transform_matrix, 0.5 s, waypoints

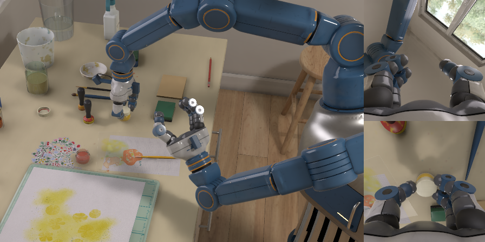R 428 -600 38, -1 0 -100, -80 -61 0, 27, tips 0 -25 115, 16 25 117, -16 25 117. L 471 -300 238, 4 -74 67, 99 -4 -11, 52, tips 0 38 116, 15 -37 117, -15 -36 118. Camera 1175 610 1142, -49 -61 -63, -80 60 5
right matrix: 0.606 -0.796 -0.006 0.428 -0.796 -0.606 0.001 -0.600 -0.004 0.004 -1.000 0.038; gripper: 0.027; thumb: 0.000 -0.025 0.115; index: 0.016 0.025 0.117; middle: -0.016 0.025 0.117
left matrix: -0.111 0.993 0.042 0.471 -0.666 -0.043 -0.745 -0.300 -0.738 -0.111 0.666 0.238; gripper: 0.052; thumb: 0.000 0.038 0.116; index: 0.015 -0.037 0.117; middle: -0.015 -0.036 0.118

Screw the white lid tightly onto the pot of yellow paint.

right matrix: 0.720 -0.692 0.051 0.431 -0.693 -0.715 0.088 -0.583 -0.025 -0.099 -0.995 0.116; gripper: 0.013; thumb: 0.000 -0.011 0.108; index: 0.013 0.013 0.112; middle: -0.012 0.013 0.112
